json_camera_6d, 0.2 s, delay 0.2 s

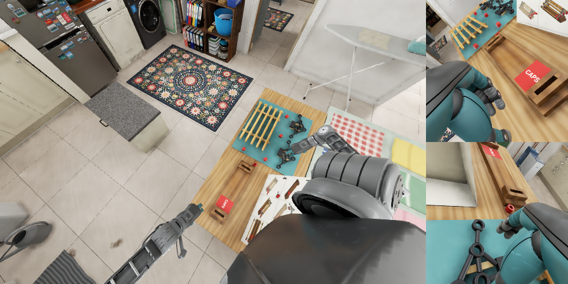R 502 80 899, 0 42 91, -96 26 -12, 96, tips 15 -12 123, 23 106 124, 6 106 125, -10 40 66. L -86 356 697, 0 42 91, -68 67 -31, 28, tips 15 -25 125, 24 -68 125, 6 -68 125, -10 -40 66. Base. Camera 1799, 0 -42 -91
{"right": {"position": [0.502, 0.080, 0.899], "rotation": [0.284, 0.869, -0.405, -0.959, 0.258, -0.119], "gripper": 0.096, "thumb": [0.015, -0.012, 0.123], "index": [0.023, 0.106, 0.124], "middle": [0.006, 0.106, 0.125], "ring": [-0.010, 0.040, 0.066]}, "left": {"position": [-0.086, 0.356, 0.697], "rotation": [0.737, 0.613, -0.284, -0.676, 0.668, -0.313], "gripper": 0.028, "thumb": [0.015, -0.025, 0.125], "index": [0.024, -0.068, 0.125], "middle": [0.006, -0.068, 0.125], "ring": [-0.010, -0.040, 0.066]}, "base": [0.000, 0.000, 0.000]}

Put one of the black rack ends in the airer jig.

{"right": {"position": [0.502, 0.098, 0.938], "rotation": [0.285, 0.868, -0.406, -0.959, 0.260, -0.117], "gripper": 0.096, "thumb": [0.015, -0.011, 0.123], "index": [0.023, 0.106, 0.124], "middle": [0.006, 0.106, 0.125], "ring": [-0.010, 0.040, 0.067]}, "left": {"position": [-0.086, 0.356, 0.697], "rotation": [0.737, 0.613, -0.284, -0.675, 0.668, -0.312], "gripper": 0.028, "thumb": [0.015, -0.025, 0.125], "index": [0.024, -0.068, 0.125], "middle": [0.006, -0.067, 0.125], "ring": [-0.010, -0.041, 0.066]}, "base": [0.000, 0.000, 0.000]}
